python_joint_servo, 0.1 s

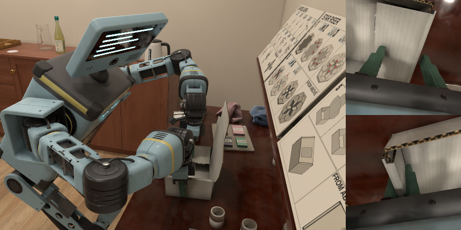R joints 127 36 -95 111 84 -83 -111, 503 -136 25, 10 1 -99, -11 99 0, 9. L joints 144 20 -109 100 -74 75 -100, 500 58 72, 0 -1 -100, -10 99 -1, 64. Torso joints 276. Base. Camera 609 -874 669, -18 88 -43, 98 22 4
right.servo_j([2.210, 0.637, -1.663, 1.937, 1.466, -1.453, -1.938])
right.gripper.move(0.009)
left.servo_j([2.521, 0.355, -1.902, 1.745, -1.287, 1.312, -1.738])
left.gripper.move(0.064)
torso.move(0.276)
base.move(0.000, 0.000, 0.000)

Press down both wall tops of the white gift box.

right.servo_j([2.209, 0.636, -1.663, 1.936, 1.465, -1.452, -1.940])
right.gripper.move(0.000)
left.servo_j([2.499, 0.351, -1.915, 1.745, -1.310, 1.297, -1.732])
